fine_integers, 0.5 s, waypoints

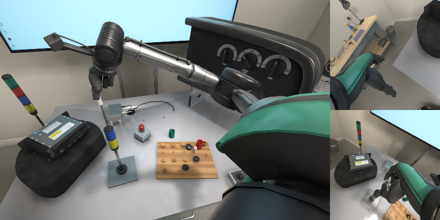R 519 -159 1221, 9 29 -95, 95 -32 -1, 3, tips 18 33 106, 19 58 108, 6 45 65, -10 41 58, -21 41 53. L 449 280 1017, -1 0 -100, -82 -57 1, 96, tips 15 12 123, 21 -106 124, 4 -106 125, -13 -107 122, -28 -104 102. Base. Head -42 38. Camera 68 -57 1485, 58 -53 -62, -67 -74 1
51912,-15949,122139,-23840,-17084,-3651,347,1771,3298,10629,1872,5836,10827,630,4454,6454,-1033,4140,5805,-2139,4100,5268,44930,28035,101750,27806,-14512,-181,9600,1511,1199,12309,2107,-10567,12423,400,-10621,12529,-1251,-10689,12155,-2811,-10440,10220,0,0,0,-7321,6615

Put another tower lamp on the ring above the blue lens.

51665,-16341,116506,-23841,-17080,-3660,59,1803,3431,10488,1925,5380,10624,632,4459,6450,-1057,4165,5775,-2087,4070,5303,44918,28001,101767,27810,-14514,-179,9600,1511,1199,12309,2107,-10567,12423,400,-10621,12530,-1251,-10689,12155,-2811,-10440,10220,-2,-22,4,-7321,6615
